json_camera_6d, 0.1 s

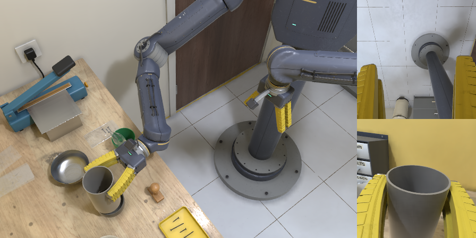R -236 195 1031, -70 60 -40, -72 -58 39, 85. L 281 -13 1127, 0 56 83, -67 -62 42, 110. Camera 1140, 0 -56 -83
{"right": {"position": [-0.236, 0.195, 1.031], "rotation": [0.001, -0.558, -0.830, -0.718, -0.578, 0.388], "gripper": 0.085}, "left": {"position": [0.281, -0.013, 1.127], "rotation": [-0.744, 0.552, -0.376, -0.668, -0.617, 0.417], "gripper": 0.110}}

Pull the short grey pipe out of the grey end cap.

{"right": {"position": [-0.247, 0.203, 1.020], "rotation": [0.001, -0.558, -0.830, -0.709, -0.586, 0.393], "gripper": 0.076}, "left": {"position": [0.281, -0.013, 1.128], "rotation": [-0.744, 0.552, -0.375, -0.668, -0.617, 0.416], "gripper": 0.110}}
